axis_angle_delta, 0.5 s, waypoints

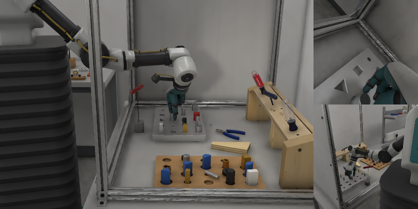R 527 -156 830, 1 -1 -100, 0 100 -1, 19, tips 15 23 124, 15 71 125, 6 43 73, -10 41 63, -21 39 58. Base. Camera 170 -1442 1315, 21 92 -32, 97 -22 -1

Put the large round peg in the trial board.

position: 0.0 -0.2 2.0; rotation: 0.77 0.61 -0.20 0.8; gripper: 1.8; thumb: 0.0 0.1 0.0; index: 0.0 0.0 0.0; middle: 0.0 0.0 0.1; ring: 0.0 -0.1 0.3; little: 0.0 0.0 0.2
base: -0.1 0.0 0.0
